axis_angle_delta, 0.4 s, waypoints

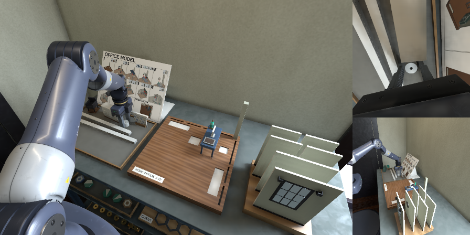R 621 232 30, 0 0 -100, 100 3 0, 42. Base. Camera 61 -262 660, 71 28 -65, 37 -93 1

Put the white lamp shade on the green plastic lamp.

position: 0.0 0.0 -0.2; rotation: -0.09 0.08 -0.99 0.4
base: 0.0 -0.1 0.0
